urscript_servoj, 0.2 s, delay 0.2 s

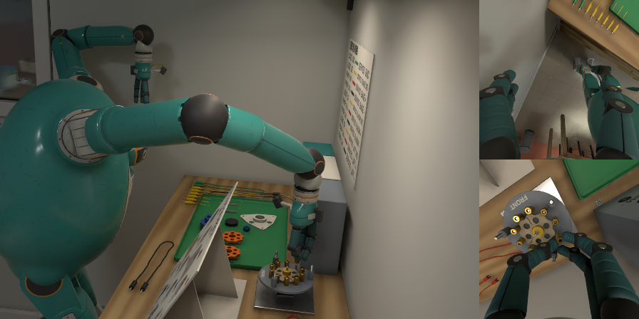R joints 113 83 -121 89 -67 61 161, 491 -425 104, 4 3 -100, 80 60 5, 0, tips 0 -9 145, 12 12 147, -12 4 145. L joints 87 123 -50 132 -55 96 -53, 253 375 299, 0 0 -100, 0 -100 0, 126, tips 0 75 145, 12 -74 147, -12 -74 147. Torso joints 468. Base. Camera -59 -1386 691, 35 88 -31, 94 -34 7
servoj([1.9760, 1.4457, -2.1123, 1.5609, -1.1618, 1.0634, 2.8101]) # right
rq_move(254) # right
set_thumb([0.000, -0.009, 0.145]) # right
set_index([0.012, 0.012, 0.147]) # right
set_middle([-0.012, 0.004, 0.145]) # right
servoj([1.5123, 2.1473, -0.8648, 2.3065, -0.9628, 1.6794, -0.9246]) # left
rq_move(0) # left
set_thumb([0.000, 0.075, 0.145]) # left
set_index([0.012, -0.074, 0.147]) # left
set_middle([-0.012, -0.074, 0.147]) # left
set_torso([0.468])
set_base([0.000, 0.000, 0.0000])

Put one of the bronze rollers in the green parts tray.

servoj([2.0575, 1.5095, -2.0973, 1.6795, -1.2036, 1.1320, 2.8357]) # right
rq_move(255) # right
set_thumb([0.000, -0.005, 0.143]) # right
set_index([0.012, 0.005, 0.145]) # right
servoj([1.5120, 2.1479, -0.8657, 2.3063, -0.9632, 1.6787, -0.9257]) # left
set_base([0.000, 0.000, -0.0001])
